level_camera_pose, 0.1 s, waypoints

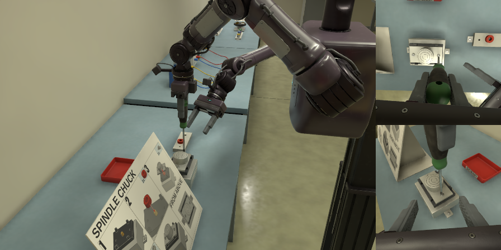R 34 577 1121, -51 61 -60, -76 0 65, 70. L -17 494 1074, 0 100 0, 27 0 96, 31. Base. Camera 741, 0 45 89, 100 0 0
R509644530449561440424500565070 L496624519500600500527500596031 B500500500

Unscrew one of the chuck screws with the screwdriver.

R509644530448561440424500565070 L496624519500600500555500584000
